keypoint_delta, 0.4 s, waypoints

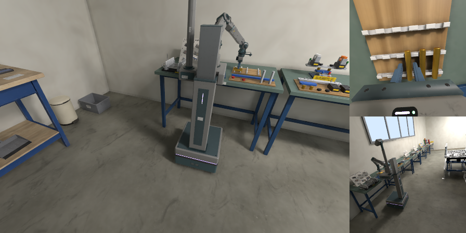R 700 532 1725, 0 100 0, -39 0 -92, 27. Base. Camera 569, 0 57 82, 100 0 0

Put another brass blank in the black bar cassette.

R500509500502500504498500496 B500500500
